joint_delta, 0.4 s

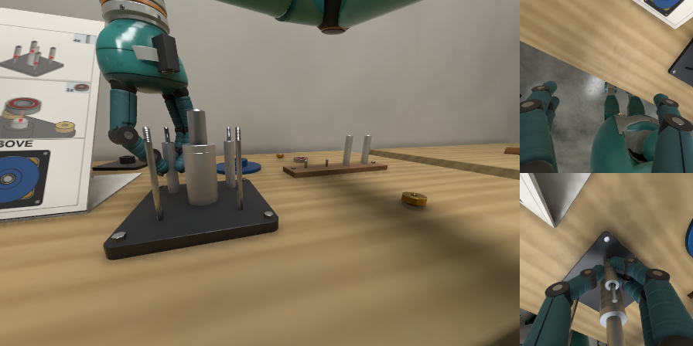R joints 119 61 -80 117 -77 88 -29, 423 -113 56, -1 -6 -100, 36 -93 5, 4, tips 0 -10 145, 12 12 146, -12 10 146. L joints 121 72 -54 129 -58 102 1, 330 149 179, 0 0 -100, 0 -100 0, 126, tips 0 75 145, 12 -74 147, -12 -74 147. Torso joints 404. Base. Camera 170 -60 101, 74 -62 -26, -65 -76 0

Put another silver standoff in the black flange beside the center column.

R504501503499505504499506t500496500i500504500m500503500
